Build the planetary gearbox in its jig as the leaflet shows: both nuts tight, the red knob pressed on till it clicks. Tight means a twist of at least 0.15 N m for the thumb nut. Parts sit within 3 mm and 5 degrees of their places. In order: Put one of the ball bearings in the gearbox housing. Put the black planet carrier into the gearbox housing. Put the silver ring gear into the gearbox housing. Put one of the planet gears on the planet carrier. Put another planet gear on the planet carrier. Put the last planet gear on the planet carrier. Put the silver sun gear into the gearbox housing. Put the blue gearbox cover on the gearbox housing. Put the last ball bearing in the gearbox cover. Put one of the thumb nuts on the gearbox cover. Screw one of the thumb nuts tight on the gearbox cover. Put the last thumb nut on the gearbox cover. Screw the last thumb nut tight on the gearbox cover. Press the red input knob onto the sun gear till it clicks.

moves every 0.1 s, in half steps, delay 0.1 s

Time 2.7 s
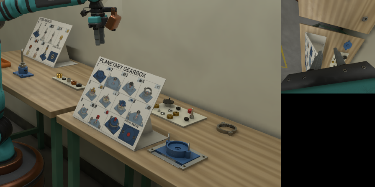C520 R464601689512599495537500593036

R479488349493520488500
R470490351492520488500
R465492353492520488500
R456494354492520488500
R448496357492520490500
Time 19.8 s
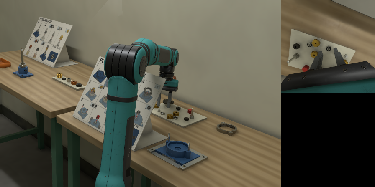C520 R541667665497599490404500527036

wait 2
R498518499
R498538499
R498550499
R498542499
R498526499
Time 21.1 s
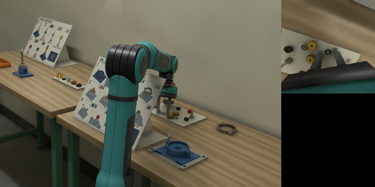C520 R541675666497599490404500527036

hold
hold
R499486496
R499468496
R500450494
R505440488501500498500
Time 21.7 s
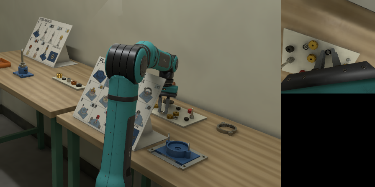C520 R541673665497599490404500527021

R517442464505500495500
R536446434512500490500
R552454403517500487500
R564460385521500486500
R566464378520500484500
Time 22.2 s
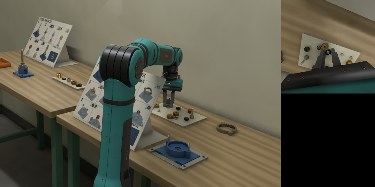C520 R547663655502600496404503527021

R567464375520500484500
R566464373520500482500
R566464371520500484500
R558468367517500485500
R546470362511500488500
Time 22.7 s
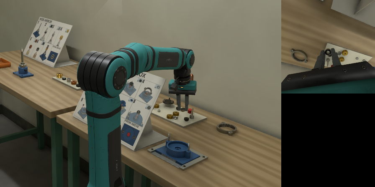C520 R560656630512599511404508528021

R525476355505500494500
R504482351496500501500
R481488349488500508500
R459494352479500512500
R441498355474500518500
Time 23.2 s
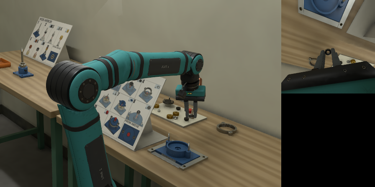C520 R563652601513598512404509528021

R430502356469500521500
R431510368471500521500
R440522388472502518500
R457536420479502514500
R474548451
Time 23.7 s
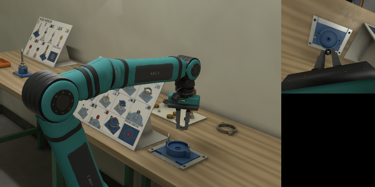C520 R551654575501600494404502527021

R487558477493500506500
R495560491
R499550496
R499530498
hold
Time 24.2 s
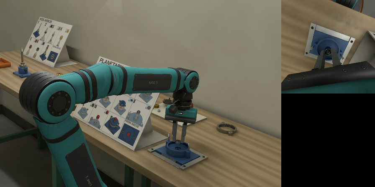C520 R548665571497599490404500527021

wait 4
R502500499
R504500499
hold
hold
hold
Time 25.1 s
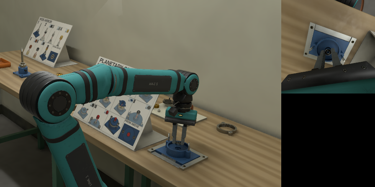C520 R549666571497599490404500527021

R499506498
R501512498
R502516499
R502518499
R502516499
R501514498
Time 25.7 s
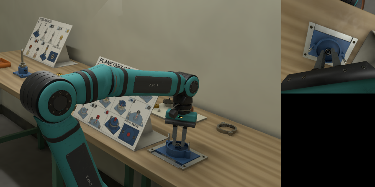C520 R549669571497599490404500527021

R499508498
R499504498
hold
hold
R502500499500500500523
hold
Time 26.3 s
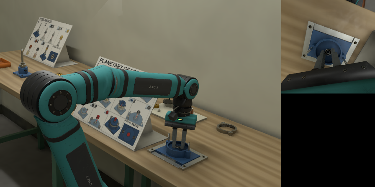C520 R549671571497599490404500527021

hold
R499498498
R499498498
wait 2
R499478498
R499458498
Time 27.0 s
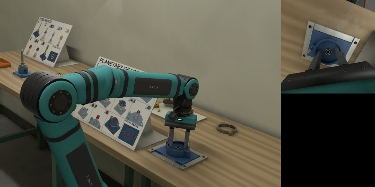C520 R549671571497599490404500527044

R502438499
R502432501
R507430510502500499500
R515434525505500496500
R532448555514500490500
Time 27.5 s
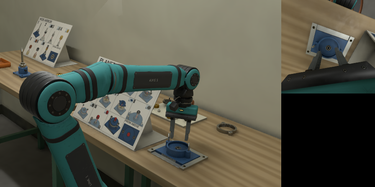C520 R549660572498599490404500527044

R550464588521500486500
R565478615528500480500
R572486631530500479500
R567492641531500479500
R558494646530500481500
